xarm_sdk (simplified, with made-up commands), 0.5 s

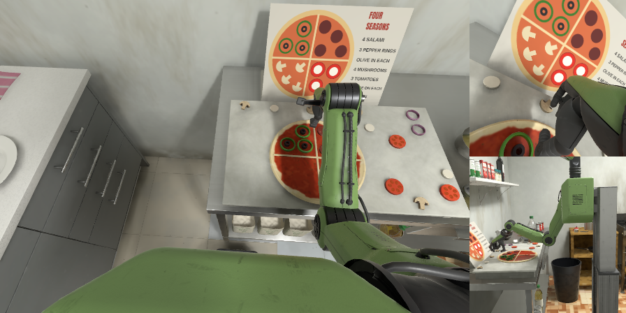R 591 -215 992, 0 0 -100, 98 -19 0, 28, tips 16 17 107, 16 77 108, 7 44 74, -10 40 66. Camera 114 4 1583, 47 3 -88, 7 -100 0
arm.set_servo_cartesian([591.3, -215.1, 991.7, -179.8, -0.1, 79.0])
arm.set_gripper_position(245)
arm.move_thumb(16.2, 17.4, 106.5)
arm.move_index(16.3, 76.6, 107.7)
arm.move_middle(6.6, 43.6, 73.9)
arm.move_ring(-9.8, 40.4, 65.6)

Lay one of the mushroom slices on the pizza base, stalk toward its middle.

arm.set_servo_cartesian([632.9, -226.7, 977.1, -179.8, -0.1, 78.3])
arm.set_gripper_position(248)
arm.move_thumb(16.0, 17.5, 106.5)
arm.move_index(16.1, 76.2, 107.7)
arm.move_middle(6.6, 43.6, 74.0)
arm.move_ring(-9.8, 40.4, 65.7)
